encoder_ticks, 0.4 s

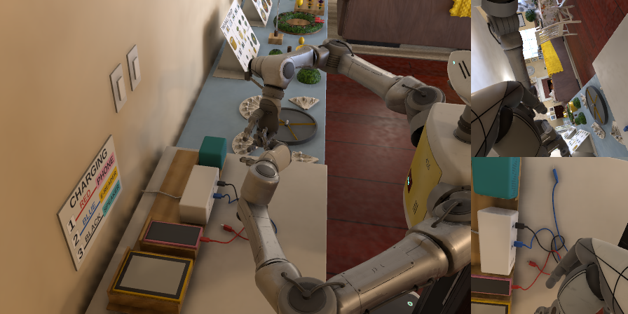R joints 69 66 -53 105 -73 66 -9, 588 -89 1044, 38 88 -29, -27 -20 -94, 17, tips 15 27 134, 16 74 135, 7 47 80, -11 43 72. L joints 70 56 -73 111 -26 25 35, 538 -57 1034, 52 -76 -40, 79 60 -12, 73, tips 9 10 133, 17 -111 135, 6 -47 81, -11 -44 71. Torso joints 630. Base. Camera 461 921 1805, 12 -77 -63, -98 -17 2
2838,2796,1442,3238,1222,2800,1940,17,15,27,134,16,74,135,7,47,80,-11,43,72,2848,2682,1215,3314,1748,2330,2448,73,9,10,133,17,-111,135,6,-47,81,-11,-44,71,630,0,0,2048

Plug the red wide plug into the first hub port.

2837,2796,1441,3238,1222,2799,1940,17,14,28,134,16,74,135,7,47,80,-11,43,72,2999,2565,1092,3294,1360,2648,2330,73,9,10,133,17,-113,135,6,-47,81,-11,-44,72,631,0,0,2048
